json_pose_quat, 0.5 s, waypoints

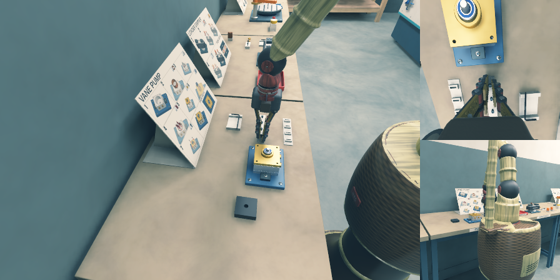R 494 -194 33, 0 0 -100, 99 -13 0, 7. Camera 585 487 613, 11 -73 -67, -99 -11 -4
{"arm": {"position": [0.494, -0.194, 0.033], "rotation": [0.002, 0.752, 0.659, 0.002], "gripper": 0.007}}

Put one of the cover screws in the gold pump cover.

{"arm": {"position": [0.488, -0.167, 0.091], "rotation": [0.002, 0.719, 0.695, 0.001], "gripper": 0.000}}
